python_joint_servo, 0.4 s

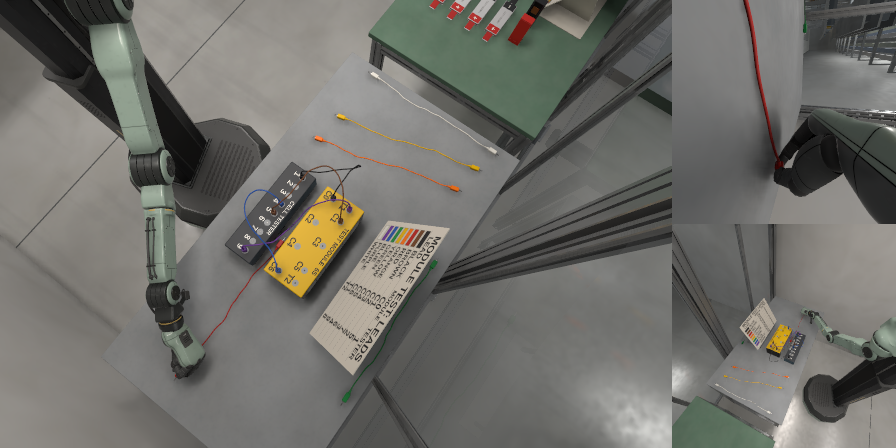R joints 68 42 43 11 -23 -75, 395 -789 23, -21 -76 -61, 95 -30 4, 0, tips 17 43 148, 22 69 151, 8 52 78, -13 50 70. Torso joints 656. Base. Camera 781 -509 1289, -6 21 -98, 96 29 0
arm.servo_j([1.180, 0.733, 0.744, 0.187, -0.397, -1.310])
arm.gripper.move(0.000)
arm.move_thumb(0.017, 0.043, 0.148)
arm.move_index(0.022, 0.069, 0.151)
arm.move_middle(0.008, 0.052, 0.078)
arm.move_ring(-0.013, 0.050, 0.070)
torso.move(0.656)
base.move(0.000, 0.000, 0.000)

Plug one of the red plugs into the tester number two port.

arm.servo_j([1.179, 0.705, 1.036, 0.117, -0.643, -1.218])
arm.move_thumb(0.023, 0.064, 0.141)
arm.move_index(0.025, 0.046, 0.142)
arm.move_middle(0.008, 0.053, 0.075)
arm.move_ring(-0.013, 0.051, 0.067)
base.move(0.000, 0.000, 0.001)
